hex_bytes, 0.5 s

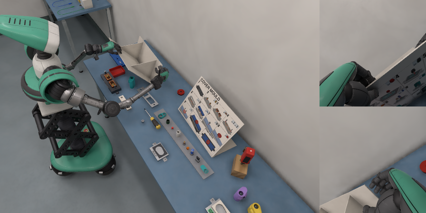R 12 1068 1225, -37 23 90, 91 29 30, 38, tips 15 20 124, 22 75 125, 4 71 125, -13 73 122, -26 79 108. L -288 1023 1351, 61 74 27, -70 67 -26, 0, tips 15 -41 124, 22 -54 125, 3 -52 126, -13 -52 121, -28 -50 109. Base. Camera 1237, 1 77 63, 100 -1 0

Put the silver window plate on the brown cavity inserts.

61B4D94C588E66F6668548008008008008008007FF81F80180080F8017F07F0813800800800800800800FFF80580D7FF7FA8147FC7FF8127FC800800800800800800800800800
